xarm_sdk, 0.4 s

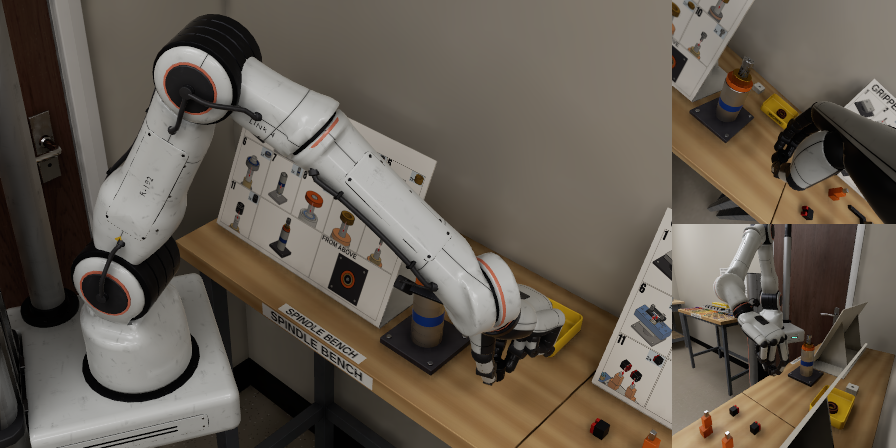R 554 -175 94, 3 3 -100, 80 60 5, 17, tips 22 48 176, 34 87 177, 8 85 178, -14 58 80, -31 59 73. Base. Camera 23 -1036 1078, 25 76 -60, 95 -31 1
arm.set_servo_cartesian([553.9, -175.4, 94.2, 177.4, -0.2, 126.9])
arm.set_gripper_position(103)
arm.move_thumb(21.9, 48.0, 176.1)
arm.move_index(33.9, 86.7, 177.4)
arm.move_middle(8.4, 85.0, 177.5)
arm.move_ring(-14.3, 58.5, 80.4)
arm.move_little(-30.9, 59.0, 72.9)
base.move(0.0, 0.0, 0.0)

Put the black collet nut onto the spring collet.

arm.set_servo_cartesian([545.1, -130.1, 181.9, 177.9, -0.7, 127.8])
arm.set_gripper_position(10)
arm.move_thumb(22.7, 64.1, 170.7)
arm.move_index(31.9, 78.8, 175.4)
arm.move_middle(8.2, 76.5, 174.0)
arm.move_ring(-15.1, 61.4, 79.1)
arm.move_little(-30.7, 59.5, 72.4)
base.move(0.1, 0.0, 0.0)
